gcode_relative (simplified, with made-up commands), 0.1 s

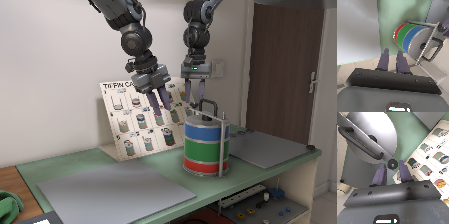R 385 7 223, 0 0 -100, 73 69 0, 36. L 323 190 224, -5 -37 -93, -13 -92 38, 24. Base. Camera -370 693 414, 78 -59 -23, -60 -80 1

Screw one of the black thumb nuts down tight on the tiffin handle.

T1 G91 G1 X0.0 Y0.1 Z-0.3 A0.1 B-0.1 C7.5 S35.6
